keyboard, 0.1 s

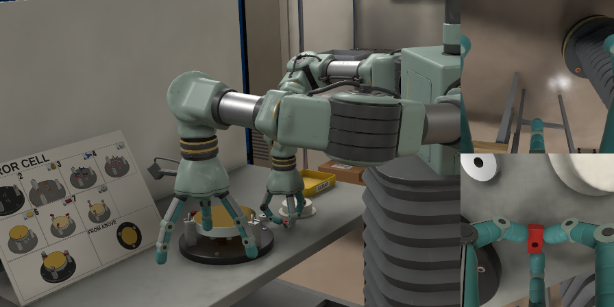R 105 637 1567, 0 100 -1, 95 -1 -32, 23, tips 0 -19 133, 13 8 132, -21 12 132. L -65 434 1009, 0 100 0, -2 0 100, 142, tips 0 82 147, 71 -41 147, -71 -41 147. Base. Camera 647, -2 27 96, 100 6 0

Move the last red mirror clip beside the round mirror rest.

R> f1 x1 thumb 0 -2 1 index 1 1 0 middle -2 1 0
